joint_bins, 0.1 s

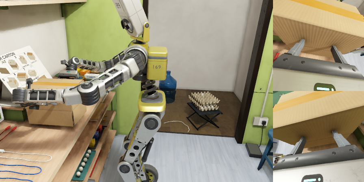R joints 51 15 -50 87 82 -63 -38, 479 94 167, 4 84 -54, 100 -6 -2, 91. L joints 64 55 -61 56 131 -95 -93, 495 311 170, -6 -84 -54, -100 6 2, 90. Torso joints 434. Base. Camera -49 1323 675, 7 -92 -38, -100 -8 1

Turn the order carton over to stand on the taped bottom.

131 127 131 124 136 121 132 208 131 127 127 127 129 123 139 209 128 128 128 128
